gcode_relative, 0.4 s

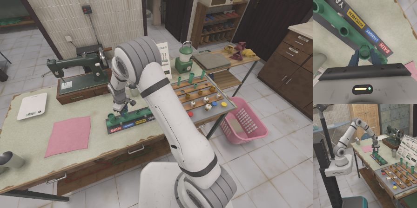R 485 358 100, 0 1 -100, -94 35 0, 34. Camera -4 149 805, 62 1 -78, 1 -100 0

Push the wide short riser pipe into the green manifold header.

G91 G1 X1.4 Y1.2 Z8.7 A0.0 B0.0 C0.0 S22.8
